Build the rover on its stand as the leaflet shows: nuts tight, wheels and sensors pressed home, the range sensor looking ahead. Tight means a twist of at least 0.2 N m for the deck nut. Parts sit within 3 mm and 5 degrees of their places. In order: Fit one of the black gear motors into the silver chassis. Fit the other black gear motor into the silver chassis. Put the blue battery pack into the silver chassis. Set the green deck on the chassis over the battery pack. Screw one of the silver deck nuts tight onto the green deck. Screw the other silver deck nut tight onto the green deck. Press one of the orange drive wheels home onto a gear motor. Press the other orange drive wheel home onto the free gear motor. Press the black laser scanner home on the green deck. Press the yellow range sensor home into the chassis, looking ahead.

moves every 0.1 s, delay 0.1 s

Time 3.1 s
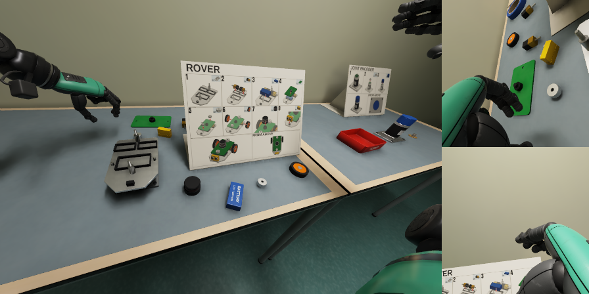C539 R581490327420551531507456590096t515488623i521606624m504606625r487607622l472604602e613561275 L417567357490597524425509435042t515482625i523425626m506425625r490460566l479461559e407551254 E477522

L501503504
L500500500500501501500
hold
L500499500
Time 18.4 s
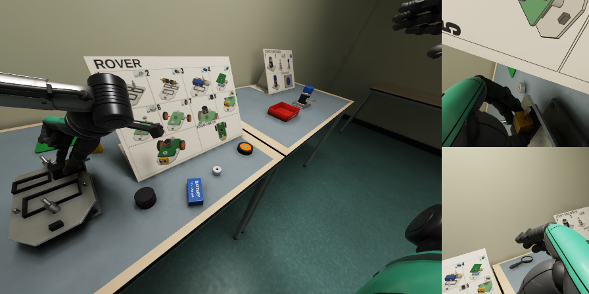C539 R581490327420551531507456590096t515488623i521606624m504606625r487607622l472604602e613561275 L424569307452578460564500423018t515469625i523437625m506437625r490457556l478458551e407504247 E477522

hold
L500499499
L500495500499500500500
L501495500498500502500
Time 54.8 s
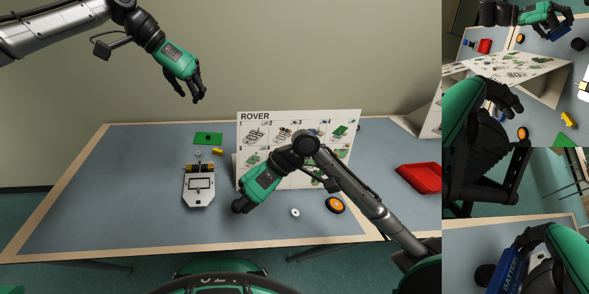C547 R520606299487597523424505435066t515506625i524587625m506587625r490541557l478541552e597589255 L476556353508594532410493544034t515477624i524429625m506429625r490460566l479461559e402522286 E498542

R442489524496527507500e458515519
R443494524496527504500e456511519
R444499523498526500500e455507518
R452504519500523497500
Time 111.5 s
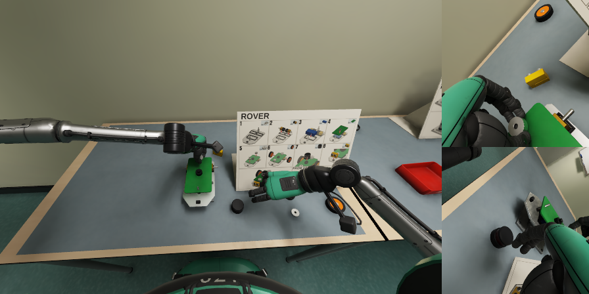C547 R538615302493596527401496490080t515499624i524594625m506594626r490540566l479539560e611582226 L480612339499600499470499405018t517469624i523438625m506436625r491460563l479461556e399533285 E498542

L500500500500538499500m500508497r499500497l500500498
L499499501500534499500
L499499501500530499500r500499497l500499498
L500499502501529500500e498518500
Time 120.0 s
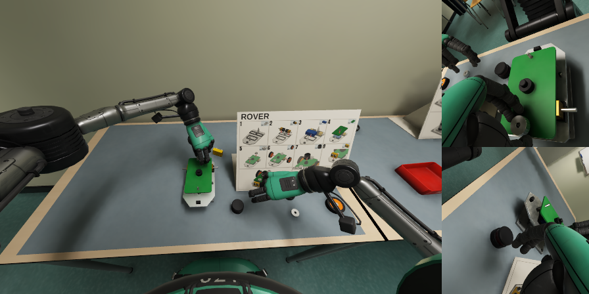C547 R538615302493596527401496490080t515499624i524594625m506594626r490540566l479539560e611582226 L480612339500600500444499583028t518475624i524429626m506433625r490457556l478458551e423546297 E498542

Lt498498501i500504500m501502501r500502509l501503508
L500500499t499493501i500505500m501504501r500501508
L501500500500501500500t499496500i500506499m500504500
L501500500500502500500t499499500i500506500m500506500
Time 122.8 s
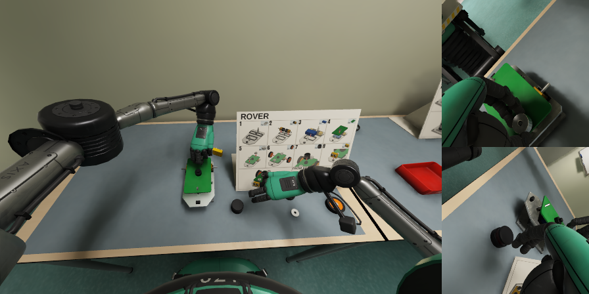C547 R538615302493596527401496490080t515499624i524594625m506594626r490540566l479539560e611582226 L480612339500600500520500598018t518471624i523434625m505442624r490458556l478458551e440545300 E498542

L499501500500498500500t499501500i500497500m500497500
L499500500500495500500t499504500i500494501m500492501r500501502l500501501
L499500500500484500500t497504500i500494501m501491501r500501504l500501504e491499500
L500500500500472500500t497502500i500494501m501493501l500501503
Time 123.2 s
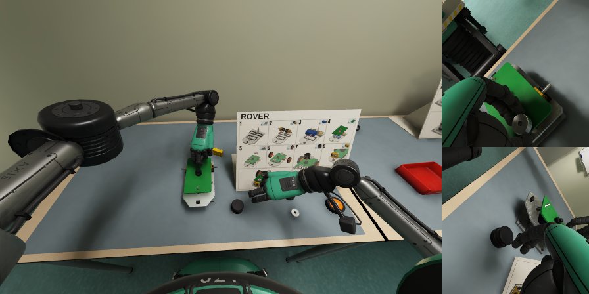C547 R538615302493596527401496490080t515499624i524594625m506594626r490540566l479539560e611582226 L480612339500600500516500599023t518473625i523432625m505438624r490458556l478459551e440545300 E498542

L500500501500463500500i500495500m501498501r500501506l501501505
L500500500500464499500l501500503
L499500500500477499500r500501505l500500503
Li501500500r500500502l500500502
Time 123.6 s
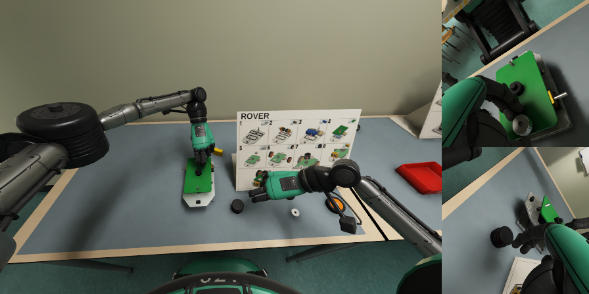C548 R538615302493596527401496490080t515499624i524594625m506594626r490540566l479539560e611582226 L480612339500600500472500596031t515475625i523426625m507432625r490460563l478460557e431546299 E498542

Lr500500502
L501500500i500503500
Lt500496500m500504500l501501501
Lt500495500i500508500m500505500
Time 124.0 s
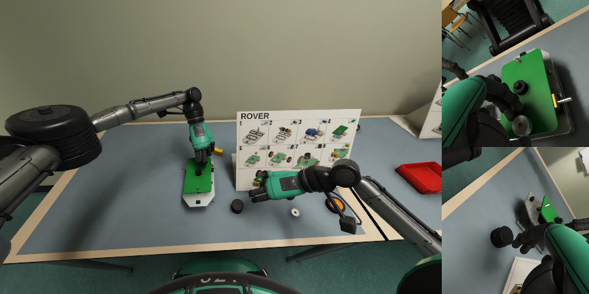C548 R538615302493596527401496490080t515499624i524594625m506594626r490540566l479539560e611582226 L480612339500600500464500593031t515475625i524426625m507432625r490460566l478460558e429546298 E498542

L499500500500501500500t500495500i500512500m500505500
L499500500500502500500t500500499i500511500m500506500
Lt501494498i499500499m500502499
L500501500500502500500t502478493i498504497m499508496r500500497l500500498
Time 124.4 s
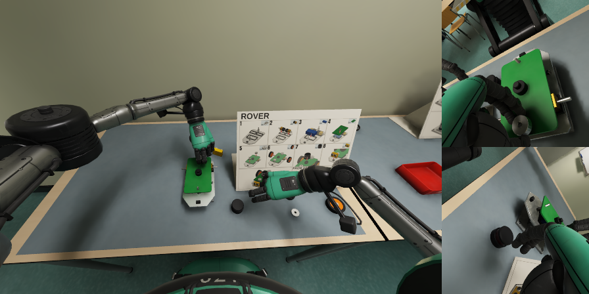C548 R538615302493596527401496490080t515499624i524594625m506594626r490540566l479539560e611582226 L480612339500600500466500594021t515473625i524436626m507438626r490460566l479461559e429546298 E498542

Lt504465486i498511495m499513493
L500500499500502500500t505463483i498515494m499515492r500500497l501500497
L500500498500503500500t506464483i498517494m499515492r500500497l501499497
L498499498500507500500t508466484i497519493m499512494e505496501
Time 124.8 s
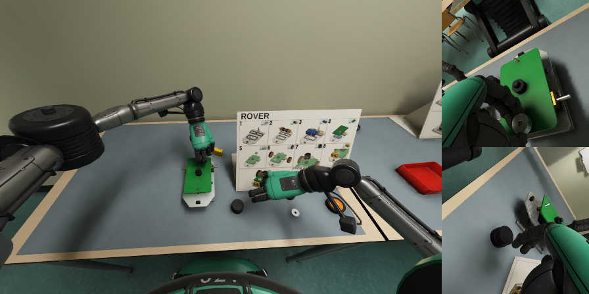C548 R538615302493596527401496490080t515499624i524594625m506594626r490540566l479539560e611582226 L480612339500600500468500595013t512467623i524435625m506443623r490460563l479461557e430546298 E498542

L498499498500511500500m500509496r500500497l500499498
L497500498501516501500r500499497l500500498
L497500498500519501500t507468485m500507497l500500498
L496500498500521501500t506470486i498517494m500505497r500499497l500499498
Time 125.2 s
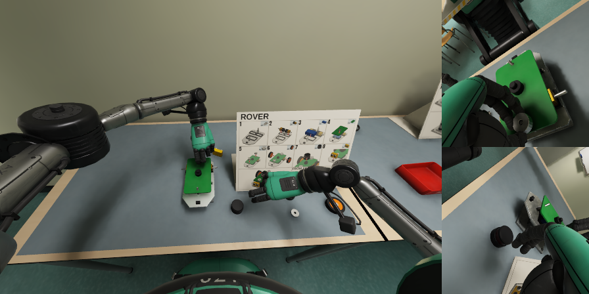C547 R538615302493596527401496490080t515499624i524594625m506594626r490540566l479539560e610582226 L480613340501600500482500598012t514467623i523435625m506446622r490460560l479460554e434545299 E498542

L495500498500521500500t504471488m500503499l500499498
L495500498500521500500t503473489i498516495m501501499r500499498
L494500499500519501500t501474490l500499499
L494500499500512501500t500475490m500499500r500499499
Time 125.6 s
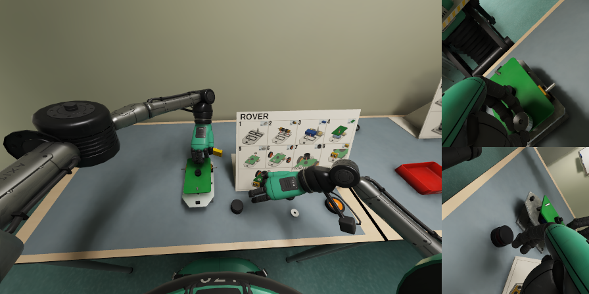C547 R538615302493596527401496490080t515499624i524594625m506594626r490540566l479539560e610582226 L480612339501600500511500599012t518467624i523434625m505448622r490459557l478459551e438545300 E498542

Lt498476491r500498499
Li499516495m500498501
Lt503479492
R500499499t500503500i500497500m500497500 L494501500500499501500t503486495i500511497
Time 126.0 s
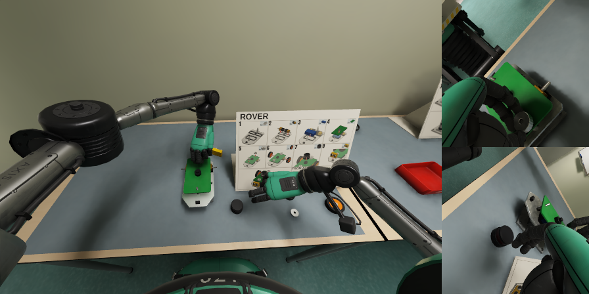C547 R538615302493596527401496490080t515499624i524594625m506594626r490540566l479539560e610582226 L480612339501600500521500598009t512465623i522434625m505448622r490457556l478458551e440545300 E498542

R507499497498500499500t500509500i500491500m500491500 L494501500500494500500t501496499i500503499m500499500e494497500
R517499495496499498500t500512500i500488500m500488500 L494500500500490500500t500501500i500499500
R529501493493499497500t500512500i500488500m500488500 L495500500500492501500t501501500i500498500m500498500
R538503492490499497500t500511500i500490500m500490500 L495498500500497502500t501501500i500498500m500497500
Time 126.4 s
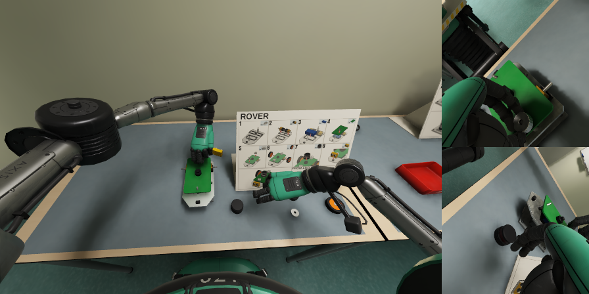C547 R542615301494597524401497490064t515507624i524585625m506586626r490540566l479539560e612580225 L480612339501600500513500599011t511467623i522433625m505448622r490457556l478458551e439544300 E498542

R542506491488499496500t500503500i500495500m500495500 L495491500t501502499i500497500m500496500
R540507491487499496500t500502500i500497500m500497500 L494480500501499500500t502507500i500493500m500488502r500501502l500501501
R531507492488499497500t500499500i500499500 L487468500502495499500t503512500i501492500m501482502r500504504l500502504
R521506495490499498500t500504499i500497499m500497499r500500499l500500499 L479461501504489499500t503509501i501495500m501483502r500501505l501503504
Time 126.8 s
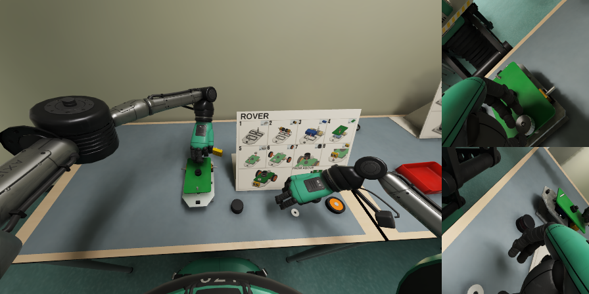C548 R558617297498600509401499489046t515515624i524576625m506577626r490540566l479539560e616574223 L480609339500600500510500599020t512470623i522429625m505441623r490457556l478458551e437542300 E498542

R511503498t500502500i500499500m500499500r500500501l501500500 L469455502507482499500i501500500m501492501r500501503l501501505e451474490
Rt500503500i500499500m500499500r499500500 L461450502510476498500t501501501i500503501m501499501r500499504e440472482
Rt500501500i500501500m500501500r500500501 L454449501511472497500i500503501l500500503e438473475
R499500499500500500500e498503500 L451452501510470496500i500502500r499500503
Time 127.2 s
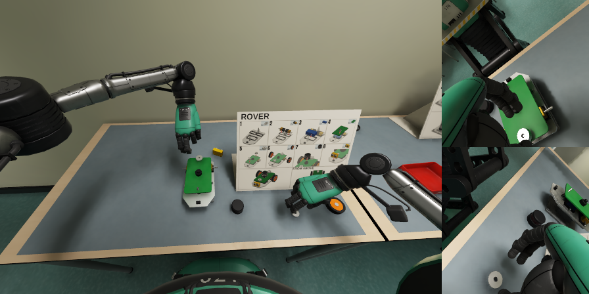C547 R565619295500600500401500488042t515518624i524575625m506575625r490540566l479539560e617573224 L468591340500599511487490599038t515479624i523425625m506427625r490459562l479461557e418533296 E498542

Ri500501500 L449458502509469495500l500500502
L448467503508469494500r500500502
L447475504507468494500r500500501
L447482505505468494500r500501501
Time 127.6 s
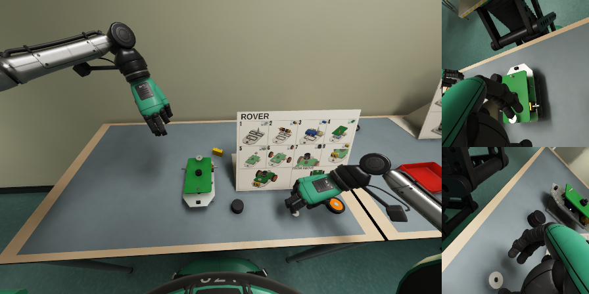C547 R565619296500600500401500488042t515519624i524575625m506575625r490540566l479539560e617573224 L448574342499597524446479581037t515479624i523428625m507428625r490459565l478461559e396527282 E498542

L447489504504468493500r500501501e470502464
L446495504504468493500e473502462
L446499504504467494500
L446503505503468494500
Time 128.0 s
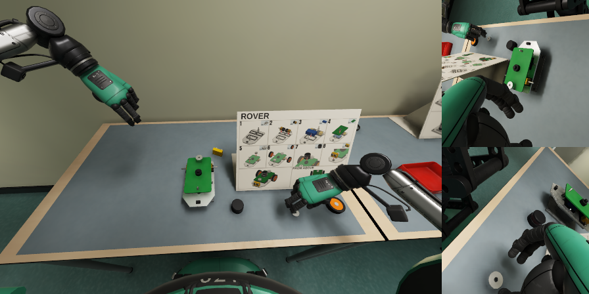C548 R565619295500600500401500488042t515519624i524576625m506575625r490540566l479539560e617573224 L425568344495595530413481546037t515479624i523428625m507428625r490460566l478461559e383527266 E498542

L447508505503468494500
L447511505503468494500
L446516505503468494500
L446520505502468495500
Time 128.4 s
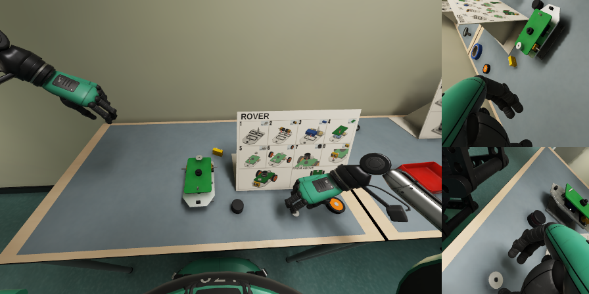C547 R565619295500600500401500488042t515519624i524576625m506575625r490540566l479539560e617573224 L403571346489595530401489501037t515479624i523428625m507428625r490460566l478461559e376531253 E498542

L447526505502467495500
L448532506502467495500
L449540506502469496500
L451546506501471498500
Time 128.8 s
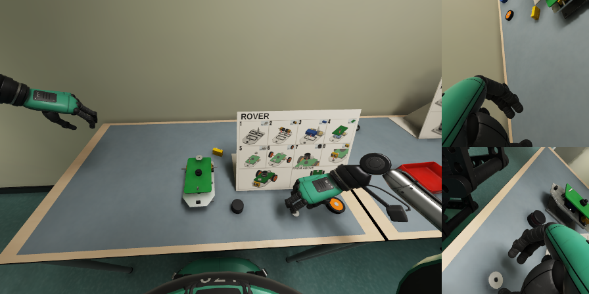C547 R565619296500600500401500488042t515519624i524576625m506575625r490540566l479539560e617573224 L381582348484595526410497456037t515479624i523428625m507428625r490460566l478461559e374534245 E498542

L455551505501472499500
L458552505500474499500e502506507
L461552505500475499500e504507512
L464548505501477500500e505508515
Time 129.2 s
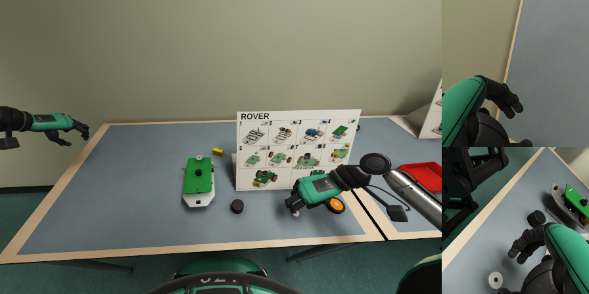C547 R565619296500600500401500488042t515519624i524576625m506575625r490540566l479539560e617573224 L361602350478596518435499424037t515479624i523428625m507428625r490460566l478461559e374537245 E498542

L473540503501482501500
L481527503501488501500
L491514502500494501500
hold
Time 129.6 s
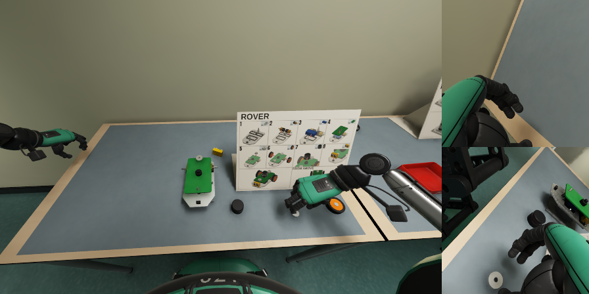C547 R565619296500600500401500488042t515519624i524576625m506575625r490540566l479539560e617573224 L349618351474596512457500409037t515479624i523428625m507428625r490460566l478461559e376541251 E498542

hold
hold
hold
R500501500
